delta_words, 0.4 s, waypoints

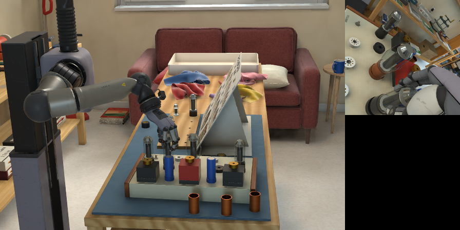R -31 593 1496, 1 100 0, 68 -1 -73, 23, tips 13 22 104, 20 57 105, 6 57 105, -8 37 47. Base. Camera 718, -1 31 95, 100 3 0

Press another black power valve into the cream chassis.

R down 16 tipaway 0 close 16t504532487i497484495m499483493r500499500 B500500500
